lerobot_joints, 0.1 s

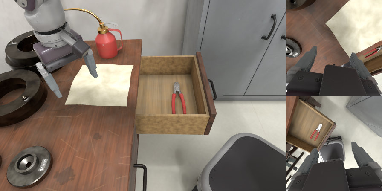R joints -11 28 11 96 0 45 11, 471 -111 830, 0 0 -100, 0 -100 0, 94. L joints 22 53 17 62 0 49 -24, 535 381 715, -1 -1 -100, -3 -100 1, 94. Torso joints 553. Camera 136 479 1046, 53 -42 -74, -67 -74 -6
{"right_j1.pos": -10.7, "right_j2.pos": 27.6, "right_j3.pos": 10.7, "right_j4.pos": 96.3, "right_j5.pos": -0.1, "right_j6.pos": 45.3, "right_j7.pos": 10.7, "right_grip.pos": 100, "left_j1.pos": 22.0, "left_j2.pos": 52.9, "left_j3.pos": 17.0, "left_j4.pos": 61.7, "left_j5.pos": 0.0, "left_j6.pos": 49.2, "left_j7.pos": -23.8, "left_grip.pos": 100, "t1.pos": 552.7}

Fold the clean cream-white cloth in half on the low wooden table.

{"right_j1.pos": -10.7, "right_j2.pos": 27.6, "right_j3.pos": 10.7, "right_j4.pos": 96.2, "right_j5.pos": -0.1, "right_j6.pos": 45.4, "right_j7.pos": 10.7, "right_grip.pos": 100, "left_j1.pos": 22.1, "left_j2.pos": 63.5, "left_j3.pos": 12.7, "left_j4.pos": 51.0, "left_j5.pos": 0.7, "left_j6.pos": 51.5, "left_j7.pos": -24.3, "left_grip.pos": 100, "t1.pos": 552.7}
